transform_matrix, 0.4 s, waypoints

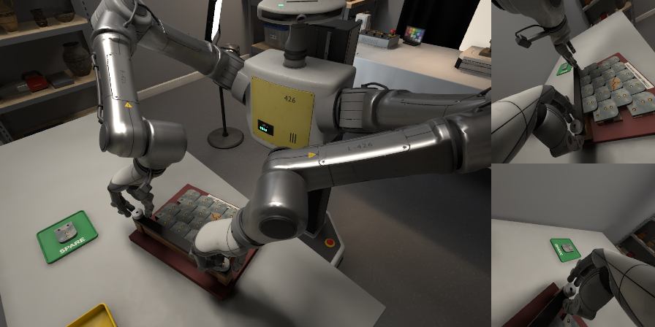R 602 -80 86, 0 0 -100, 42 -91 0, 32, tips 15 27 134, 25 75 136, 7 75 136, -11 43 71. L 577 172 85, 0 2 -100, -43 90 2, 32, tips 15 -27 134, 25 -75 135, 7 -75 135, -11 -44 71. Base. Camera 771 408 589, -58 -50 -64, -63 78 -4
right matrix: 0.905 0.425 0.002 0.602 0.425 -0.905 0.000 -0.080 0.002 0.001 -1.000 0.086; gripper: 0.032; thumb: 0.015 0.027 0.134; index: 0.025 0.075 0.136; middle: 0.007 0.075 0.136; ring: -0.011 0.043 0.071
left matrix: -0.901 -0.433 0.000 0.577 -0.433 0.901 0.019 0.172 -0.008 0.017 -1.000 0.085; gripper: 0.032; thumb: 0.015 -0.027 0.134; index: 0.025 -0.075 0.135; middle: 0.007 -0.075 0.135; ring: -0.011 -0.044 0.071
base: 0.000 0.000 0.000

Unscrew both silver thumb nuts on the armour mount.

right matrix: 0.948 -0.319 -0.006 0.604 -0.320 -0.948 -0.002 -0.080 -0.005 0.003 -1.000 0.084; thumb: 0.014 0.026 0.134; index: 0.025 0.074 0.136
left matrix: -0.950 0.311 -0.005 0.577 0.311 0.950 0.012 0.172 0.009 0.009 -1.000 0.084; gripper: 0.033; thumb: 0.014 -0.027 0.134; middle: 0.007 -0.076 0.135
